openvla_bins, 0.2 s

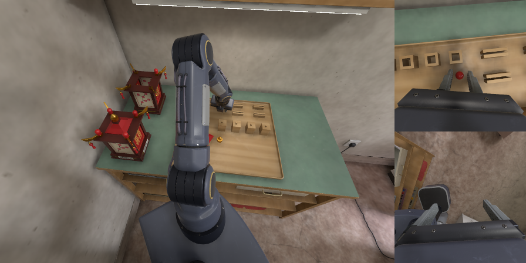R 545 467 131, 0 57 82, 47 72 -51, 110. L 139 -126 943, 13 21 97, 95 25 -18, 34. Base. Head 62 55. Camera 723, 0 -57 -82

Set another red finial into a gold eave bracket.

128 128 128 128 128 128 255 127 128 128 128 128 128 81 128 128 128 128 128
